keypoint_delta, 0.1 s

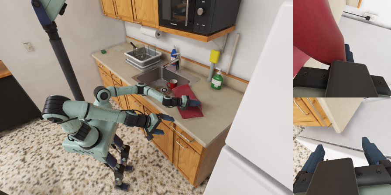R 49 635 526, 79 57 22, 55 -82 16, 94. L 300 730 791, 98 18 -1, 18 -98 4, 8. Camera 1706, -6 63 78, 100 10 0

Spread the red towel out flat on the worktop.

R500500500500501500500501500 L502517480497522499497507501
